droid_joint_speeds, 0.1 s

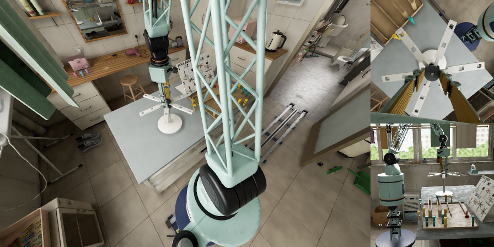R joints 12 24 126 0 30 129, 600 -127 1104, 0 0 -100, -63 78 -1, 52. Torso joints 221. Base. Camera 39 163 1643, 48 -38 -79, -62 -78 0

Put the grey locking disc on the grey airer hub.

[0.00, 0.00, 0.00, 0.00, 0.00, 0.00, 0.63, 0.000, 0.000, 0.000, 0.00]
